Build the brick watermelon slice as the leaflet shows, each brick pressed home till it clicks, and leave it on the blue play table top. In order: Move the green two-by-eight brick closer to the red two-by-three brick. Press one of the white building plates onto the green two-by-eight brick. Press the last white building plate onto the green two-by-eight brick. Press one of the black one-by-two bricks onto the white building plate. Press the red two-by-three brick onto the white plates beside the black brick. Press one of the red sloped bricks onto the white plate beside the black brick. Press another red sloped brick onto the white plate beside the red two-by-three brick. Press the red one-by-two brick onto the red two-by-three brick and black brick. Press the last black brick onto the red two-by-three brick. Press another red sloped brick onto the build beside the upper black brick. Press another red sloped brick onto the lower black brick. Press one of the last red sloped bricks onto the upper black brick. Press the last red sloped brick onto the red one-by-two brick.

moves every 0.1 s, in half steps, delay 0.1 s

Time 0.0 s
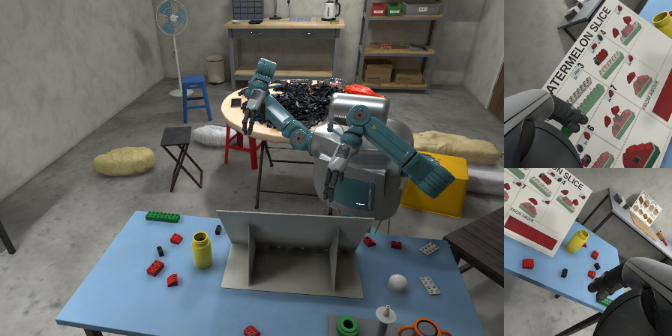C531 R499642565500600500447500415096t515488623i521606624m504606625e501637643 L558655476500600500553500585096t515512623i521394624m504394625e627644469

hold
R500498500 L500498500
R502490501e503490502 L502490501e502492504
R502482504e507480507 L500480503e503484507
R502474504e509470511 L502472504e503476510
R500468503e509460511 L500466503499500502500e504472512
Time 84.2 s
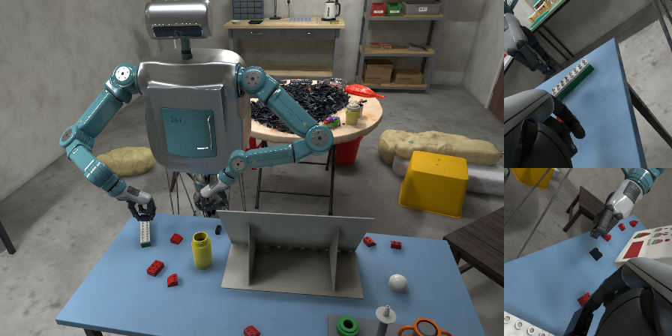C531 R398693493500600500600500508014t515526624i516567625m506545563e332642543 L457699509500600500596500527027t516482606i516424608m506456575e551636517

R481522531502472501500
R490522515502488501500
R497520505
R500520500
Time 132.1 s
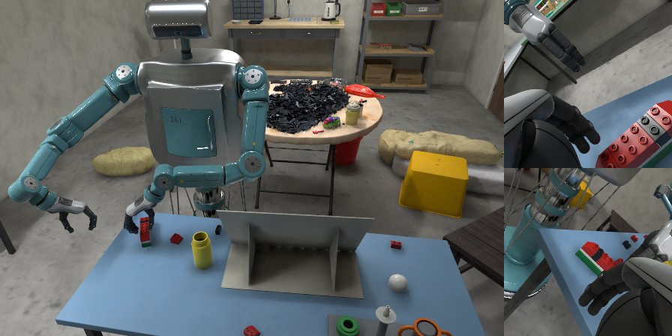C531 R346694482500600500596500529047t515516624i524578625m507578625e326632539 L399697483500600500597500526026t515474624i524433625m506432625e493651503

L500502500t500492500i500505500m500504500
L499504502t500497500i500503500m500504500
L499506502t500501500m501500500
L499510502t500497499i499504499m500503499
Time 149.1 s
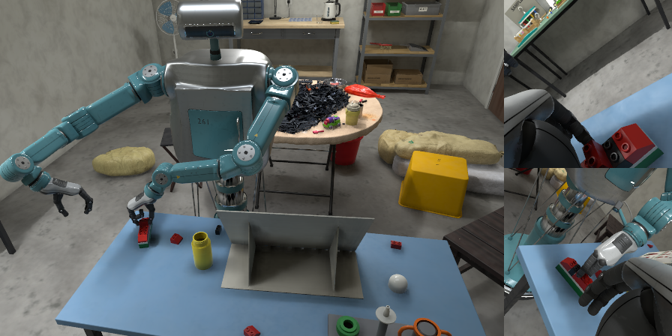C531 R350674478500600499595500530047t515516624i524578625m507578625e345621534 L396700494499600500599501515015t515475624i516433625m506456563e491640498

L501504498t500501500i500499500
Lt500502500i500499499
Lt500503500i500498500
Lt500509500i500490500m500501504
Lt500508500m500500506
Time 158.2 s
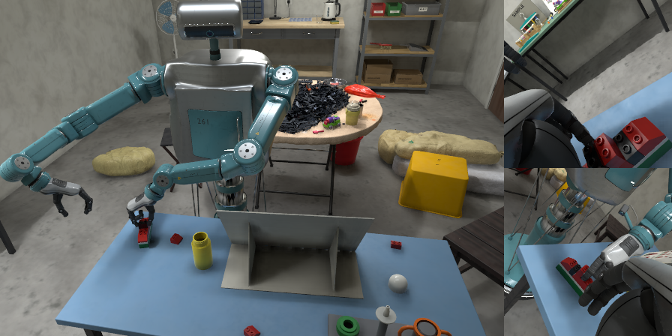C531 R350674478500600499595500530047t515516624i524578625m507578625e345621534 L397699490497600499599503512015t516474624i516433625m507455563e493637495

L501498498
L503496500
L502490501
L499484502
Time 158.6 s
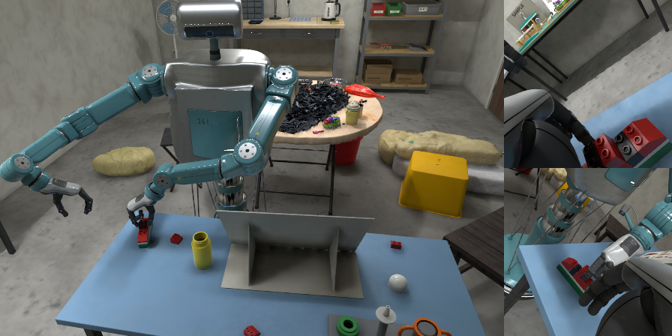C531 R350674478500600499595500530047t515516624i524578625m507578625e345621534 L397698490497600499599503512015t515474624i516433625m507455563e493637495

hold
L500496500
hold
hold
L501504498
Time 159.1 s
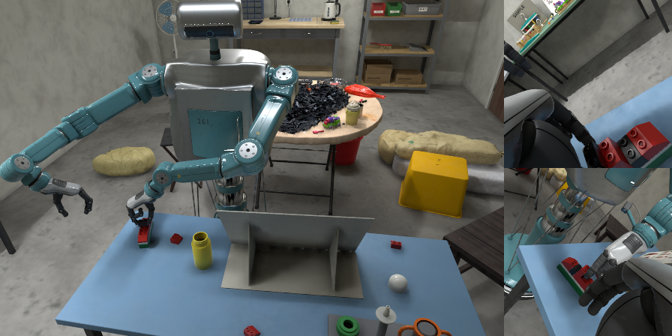C531 R350674478500600499595500530047t515516624i524578625m507578625e345621534 L397696491497600499599503512015t515474624i516433625m507455563e493636494

L501508496500502500500
L501510498
L500508503
L500508503
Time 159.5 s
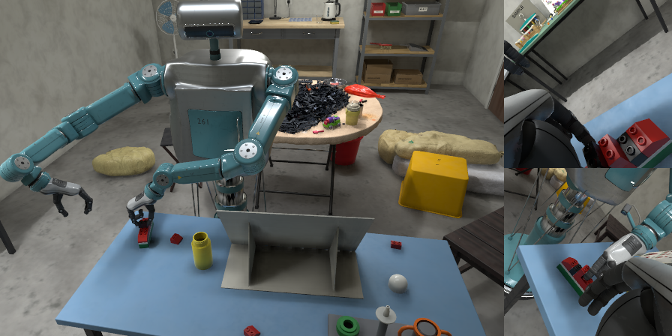C531 R350674478500600499595500530047t515516624i524578625m507578625e345621534 L397697490497600499599503511015t515474624i516433625m507455563e493637495

L500508503
hold
hold
L501498498
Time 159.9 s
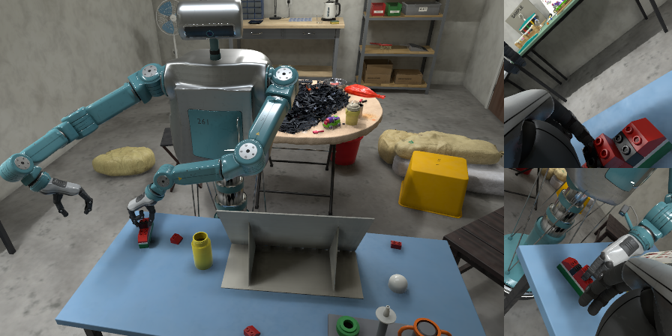C531 R350674478500600499595500530047t515516624i524578625m507578625e345621534 L397699491497600499599503511015t515474624i516433625m507455563e493637495

L501494498
L501488498
L500486500
L500490500
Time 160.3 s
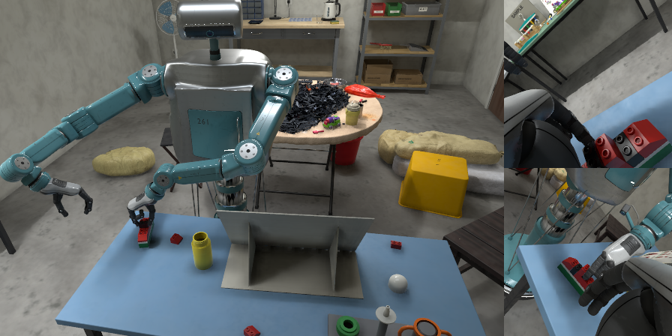C531 R350674478500600499595500530047t515516624i524578625m507578625e345621534 L397697490497600499599503511015t515474624i516433625m507455563e494637495

Lt503484496
hold
hold
L500504500
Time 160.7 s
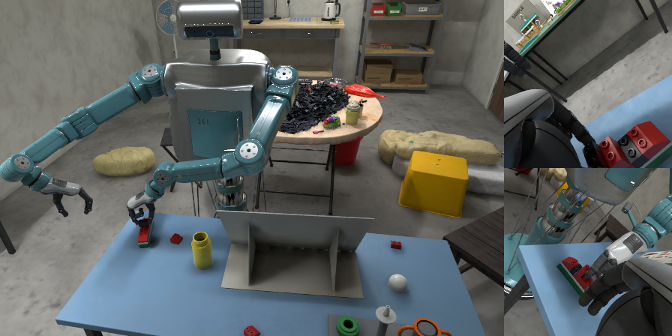C531 R350674478500600499595500530047t515516624i524578625m507578625e345621534 L397696490497600499599503511015t516474624i516433625m507455563e494637494

L500506497500502500500
L500508500
L499510502
L499510502
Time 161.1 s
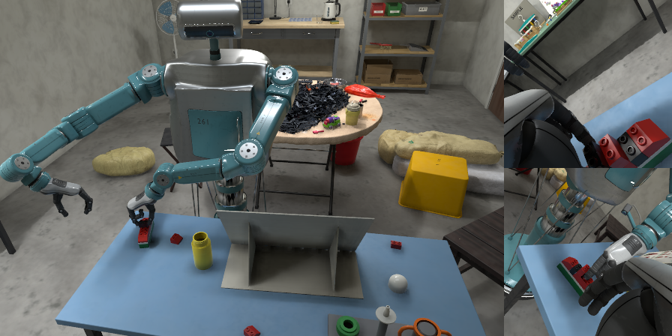C531 R350674478500600499595500530047t515516624i524578625m507578625e345621534 L397697490497600499599503510015t517474624i516433625m507455563e494637494

L500508500
hold
hold
L500500500t500484496
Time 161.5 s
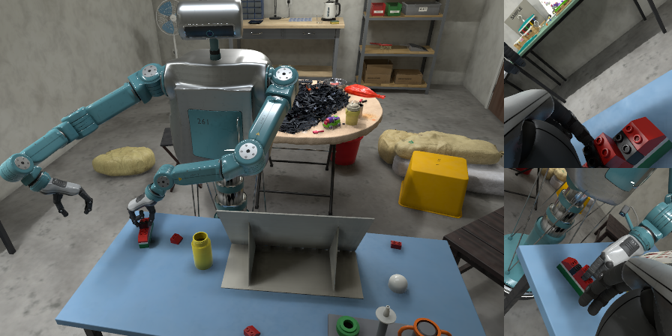C531 R350674478500600499595500530047t515516624i524578625m507578625e345621534 L397699490497600499599503510015t517474624i516433625m507455563e493637495

L500496500
L500490500
L500484500
hold
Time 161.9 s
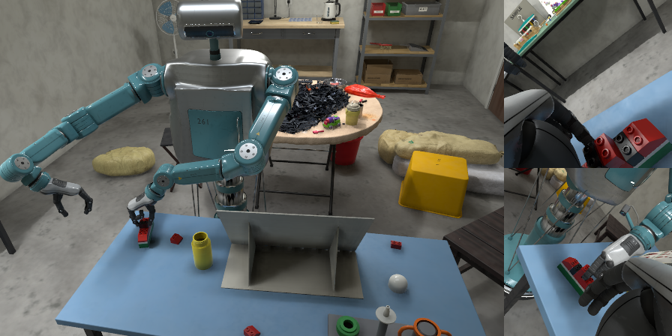C531 R350674478500600499595500530047t515516624i524578625m507578625e345621534 L397697491497600499599503510015t516474624i516433625m507455563e494637494

hold
hold
L502502497502500501500
L502504494503502502500
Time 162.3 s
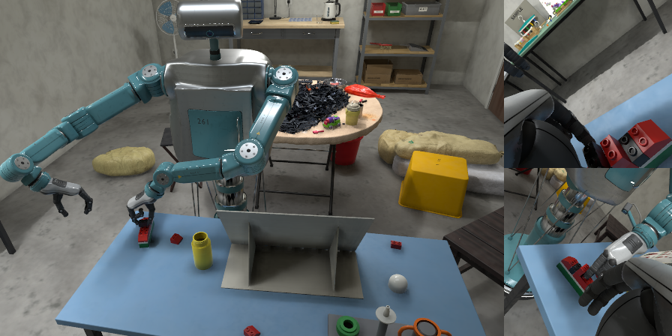C531 R350674478500600499595500530047t515516624i524578625m507578625e345621534 L397696490497600499599503510015t515474624i516433625m507455563e494637494

L500506497
L499508502
L500508503
L500506503
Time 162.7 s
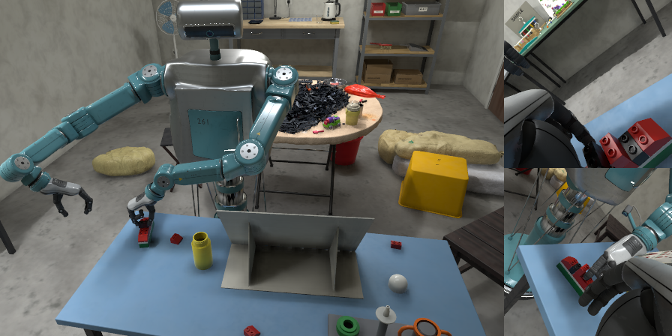C531 R350674478500600499595500530047t515516624i524578625m507578625e345621534 L397698490496600500599504509015t515474624i516433625m507455563e494637495

hold
hold
L500494500
L500490500
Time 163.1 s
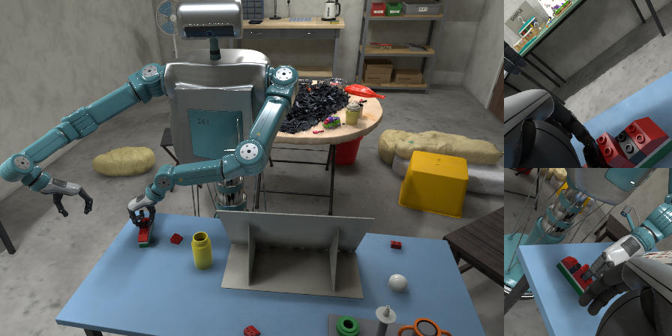C531 R350674478500600499595500530047t515516624i524578625m507578625e345621534 L397698490496600500599504509015t515474624i516433625m507455563e494637495

L499492502
L499498504
L498504503
L500506500t503484496
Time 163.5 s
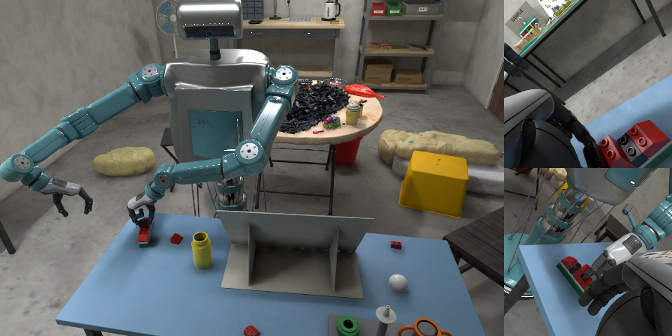C531 R350674478500600499595500530047t515516624i524578625m507578625e345621534 L397697491496600500599504509015t515474624i516433625m507455563e494637494

L500506500
L500506500
L500504500
hold
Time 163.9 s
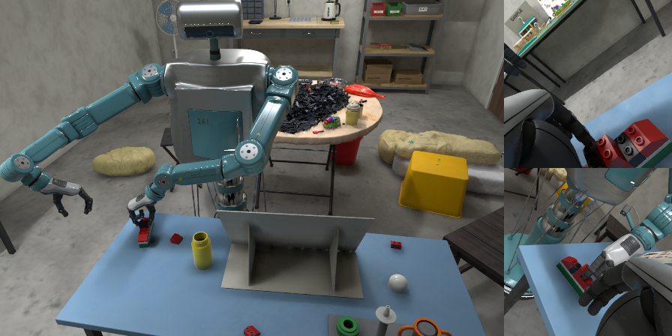C531 R350674478500600499595500530047t515516624i524578625m507578625e345621534 L397698491496600500599504509015t517474624i516433625m507455563e494638495

hold
L500496500
L502490501
L502490501500502500500t500485496
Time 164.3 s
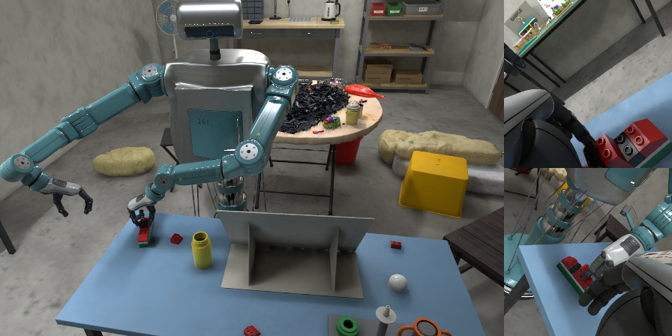C531 R350674478500600499595500530047t515516624i524578625m507578625e345621534 L397698491496600500599504509015t517474624i516433625m507455563e494638495

L502498501500504500500
L499504502
L499508502
L499508502
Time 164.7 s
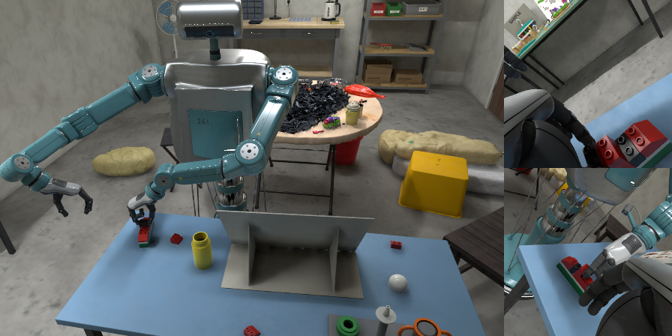C531 R350674478500600499595500530047t515516624i524578625m507578625e345621534 L397697491496600500600504508015t516474624i516433625m507455563e494637495

L500506500
hold
hold
L500502500
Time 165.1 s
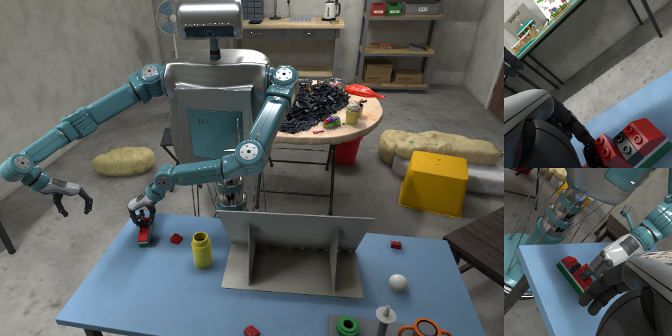C531 R350674478500600499595500530047t515516624i524578625m507578625e345621534 L397698491496600500600504508015t516474624i516433625m507455563e494638495

L501506498
L501508498e498496499
L501510498
L501510498
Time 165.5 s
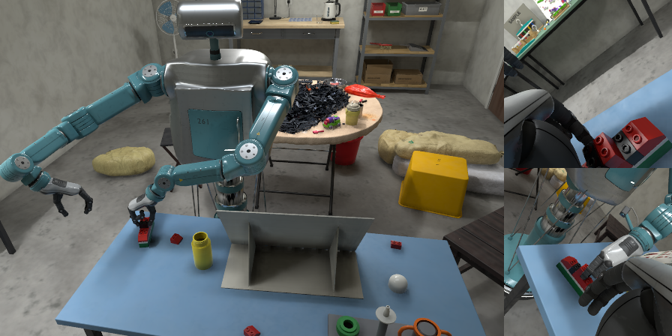C531 R350674478500600499595500530047t515516624i524578625m507578625e345621534 L397699491496600500600504508015t516474624i516433625m507455563e494637495

L502510501
hold
L501508498
hold
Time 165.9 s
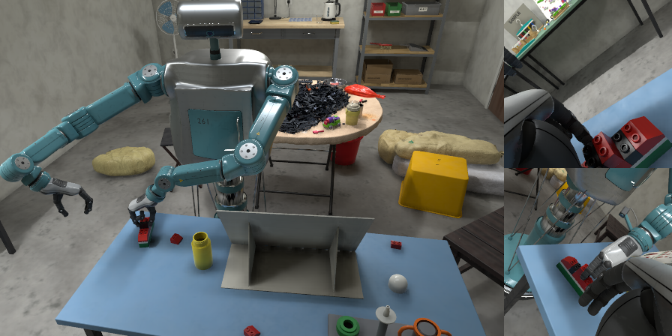C531 R350674478500600499595500530047t515516624i524578625m507578625e345621534 L397699491496600500600504508015t516474624i516433625m507455563e494637495

hold
Lt501492498i501508498
Lt500499500i500501500
Lt500501500i500499500
Lt500501500i500498500
Lt500502500i500498500
Lt500503500i500498500
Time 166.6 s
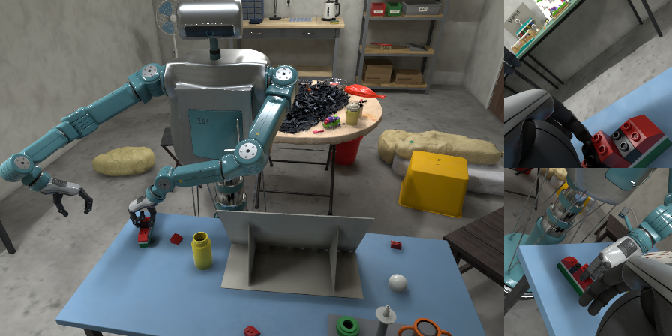C531 R350674478500600499595500530047t515516624i524578625m507578625e345621534 L397700491496600500600504508017t516475624i516430625m507455563e494638495

Lt500509500i500491500m500501504
Li500492500m500501506
Lt499506500i499495500m500500506
Lm500500506
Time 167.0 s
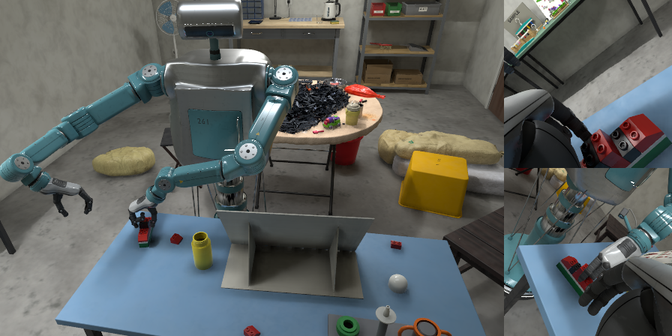C531 R350674478500600499595500530047t515516624i524578625m507578625e345621534 L397701491496600500600504508028t516482624i516423625m507456566e494638495

Lm500500505
Lm500501504
hold
L500498500
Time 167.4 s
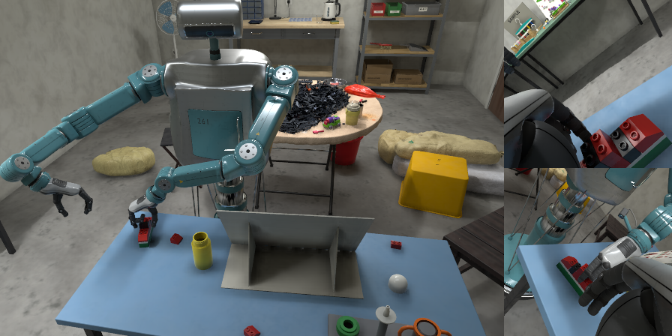C531 R350674478500600499595500530047t515516624i524578625m507578625e345621534 L397700491496600500600504508030t515485624i515422625m507456573e494638495

hold
L500498500
L500494500
L501484498
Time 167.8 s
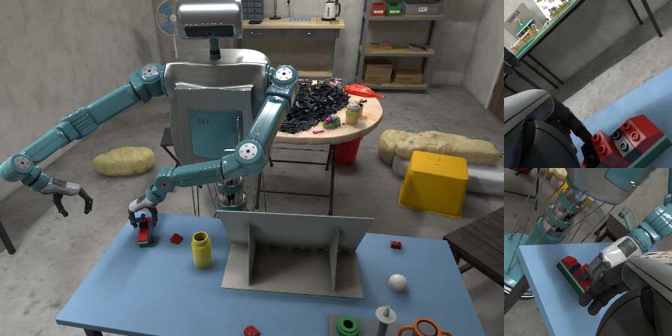C531 R350674478500600499595500530047t515516624i524578625m507578625e345621534 L397700491496600500600504508030t515485624i515422625m507457574e494637495

L503472500
L502460501
L500460500
L498468499
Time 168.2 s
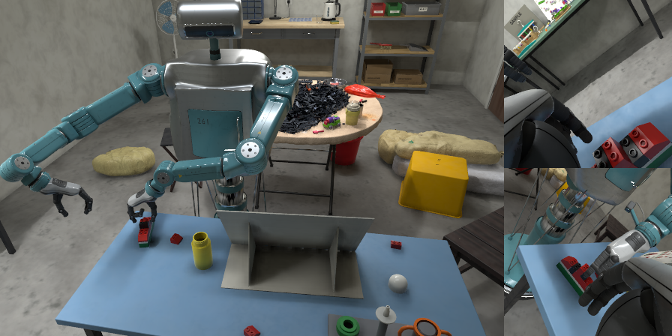C531 R350674478500600499595500530047t515516624i524578625m507578625e345621534 L398693491496600500600504508030t515485624i515422625m507457574e495636493

L500482500
hold
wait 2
Lt500501500i501498500m500500501
Lt500507501i502491501m499499512
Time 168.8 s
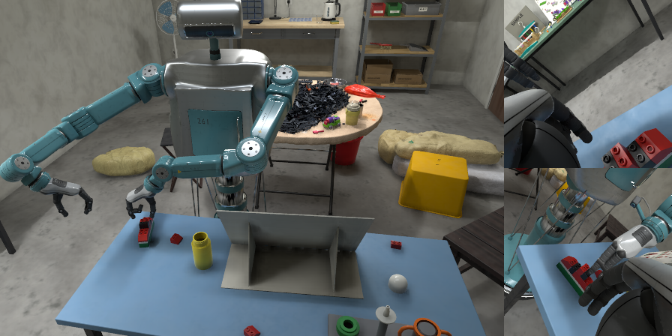C531 R350674478500600499595500530047t515516624i524578625m507578625e345621534 L398690491496600500600504508030t515485624i515422625m507457574e495634492

Lt500516501i505482501m498489532
Lt500523500i506480500m499460547
Lt500521498i506482498m501441537
Li505490498m502455518
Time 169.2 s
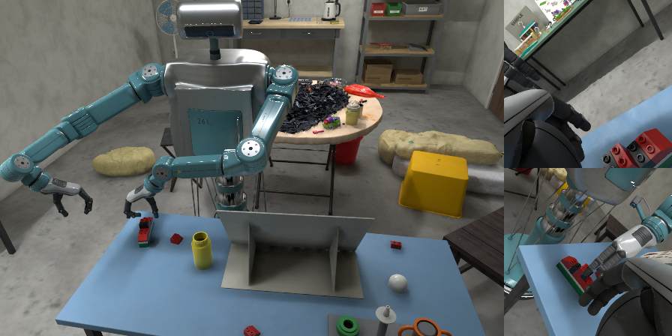C531 R350674478500600499595500530047t515516624i524578625m507578625e345621534 L398690491496600500600504508071t515504625i520401626m505435617e495634492

Lm501474502
Lm500489499
hold
Li500499500
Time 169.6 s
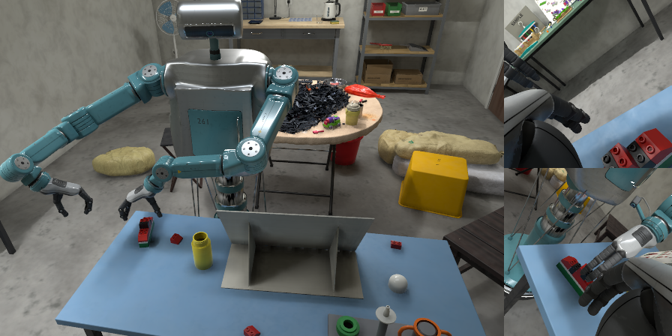C531 R350674478500600499595500530047t515516624i524578625m507578625e345621534 L398690491496600500600504508096t515512623i524395624m506396625e495634492

hold
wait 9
L509486494500498500500t500492502i500503501m500504501
L523468489500494500500t500487502i500509501m500509501
L544442480500486500500t500484501i500512500m500513500
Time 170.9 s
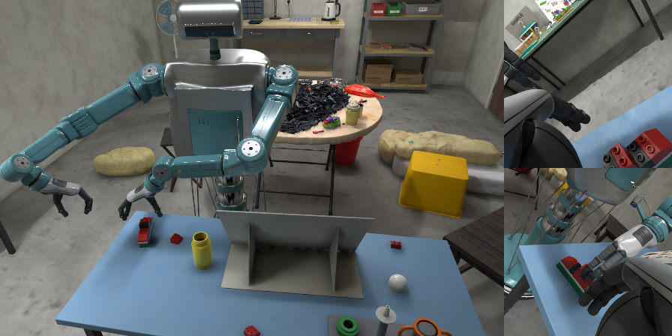C531 R350674478500600499595500530047t515516624i524578625m507578625e345621534 L398689491496600500600504508096t515511623i524396625m506395625e496634491

L560418474500480500500t500488500i500510500m500511500e561470460
L569406468500476500500t500491499i500509499m500511499
L570404467501474498500t500489500i500511500m500512500
L570402467501472498500t500493500i500511500m500512500
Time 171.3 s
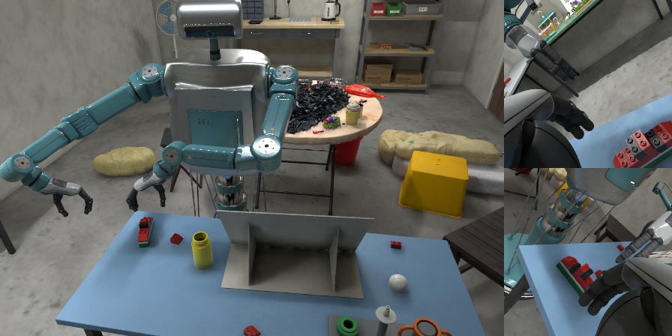C531 R350674478500600499595500530047t515516624i524578625m507578625e345621534 L410673485495600499598505521069t515494624i524410626m506409625e508628484

L572402468501470498500t500495500i500505500m500505500
L576402466501468498500t500497500i500504500m500504500
L579402465501466498500t500496500i500502500e554444479
L582402465501466498500t500499500
